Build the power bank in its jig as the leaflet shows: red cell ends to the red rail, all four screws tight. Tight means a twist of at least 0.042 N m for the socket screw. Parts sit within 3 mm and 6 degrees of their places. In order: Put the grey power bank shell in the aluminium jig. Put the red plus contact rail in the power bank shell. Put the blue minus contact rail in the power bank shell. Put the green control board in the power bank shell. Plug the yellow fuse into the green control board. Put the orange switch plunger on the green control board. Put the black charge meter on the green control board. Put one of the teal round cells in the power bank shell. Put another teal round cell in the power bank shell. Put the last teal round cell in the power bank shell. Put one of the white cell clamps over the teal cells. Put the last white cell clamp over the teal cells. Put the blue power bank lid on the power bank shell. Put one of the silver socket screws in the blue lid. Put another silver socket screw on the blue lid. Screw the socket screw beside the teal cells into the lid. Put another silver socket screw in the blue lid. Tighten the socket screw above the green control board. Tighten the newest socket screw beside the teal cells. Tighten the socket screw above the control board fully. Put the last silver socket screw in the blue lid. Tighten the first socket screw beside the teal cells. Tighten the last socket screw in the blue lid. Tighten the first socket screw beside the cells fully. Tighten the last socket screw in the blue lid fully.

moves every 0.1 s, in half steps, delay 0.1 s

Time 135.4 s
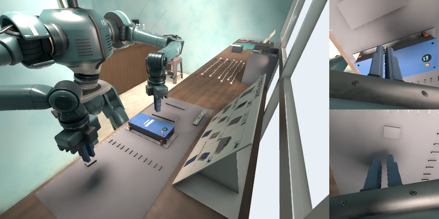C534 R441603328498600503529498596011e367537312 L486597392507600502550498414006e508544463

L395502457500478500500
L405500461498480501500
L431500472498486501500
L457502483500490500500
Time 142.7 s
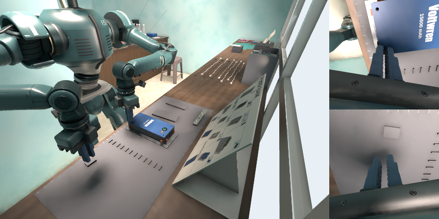C534 R441603328498600503529498596011e367537312 L463604384507600502561497421006e500549448

L500504500500590500500
L500504503500610500500
L500504503500620500500
L500504503500622500500
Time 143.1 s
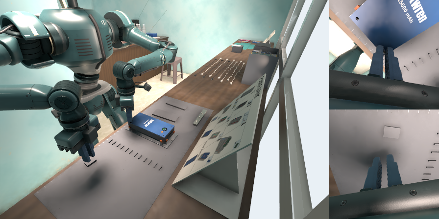C534 R441603328498600503529498596011e367537312 L463604382506600497499497400006e501546448

L500504503500622500500
L500504503500620500500
L501504504502620499500
L501504504502622499500
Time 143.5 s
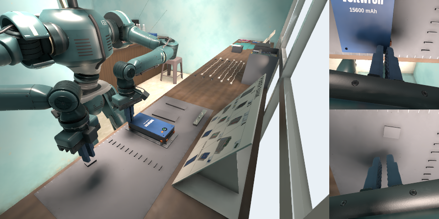C534 R441603328498600503529498596011e367537312 L462604381502600492423496437006e501542447

L502504506502622499500
L502504506502622499500
L502504506502622499500
L504504505503622500500
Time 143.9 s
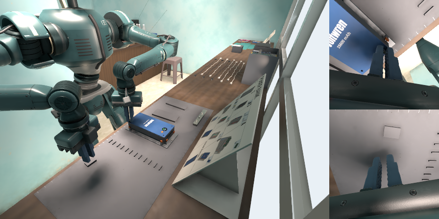C534 R441603328498600503529498596011e367537312 L460604381496600493402497519006e501540446

L504502505503622500500
L505502504502620499500
L505502504502620499500
L504502502502620499500
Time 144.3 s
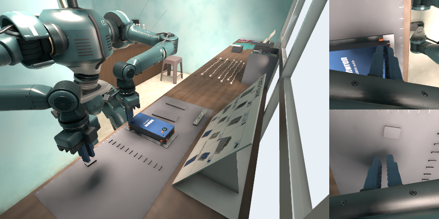C534 R441603328498600503529498596011e367537312 L459604383492600499451497587006e501537446

L504502502500622497500
L506502501500622497500
L506502501502620499500
L504502499502620499500
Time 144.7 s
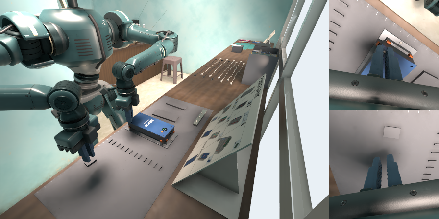C534 R441603328498600503529498596011e367537312 L459604385495600505535498593006e501535445

L503502500500622497500
L502500499499622498500
L502500499500620500500
L502500499500618500500
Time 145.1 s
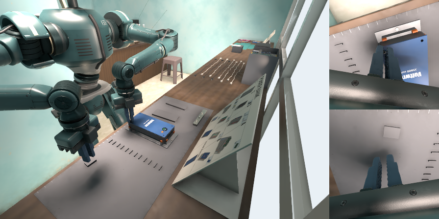C534 R441603328498600503529498596011e367537312 L461604386500600507594497533006e501533445

L500500500500602500500
L500500500500580500500
L500500500499548498500
hold
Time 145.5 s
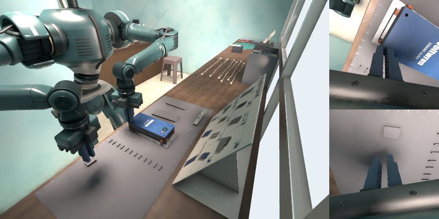C534 R441603328498600503529498596011e367537312 L463604385504600505594497467006e501532445

hold
hold
L500500500500500500514
L500500500500500500506
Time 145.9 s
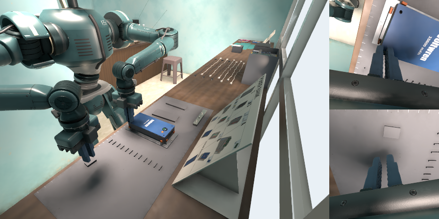C534 R441603328498600503529498596011e367537312 L463604385505600504593497464008e501532445

hold
hold
L500492500
L500480500500498500500
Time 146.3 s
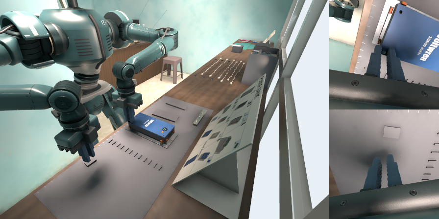C534 R441603328498600503529498596011e367537312 L463604385505600504593497464012e501532445

L504478502500492500500
L514486505501480502500
L526494508501466502505
L538496511500450500500
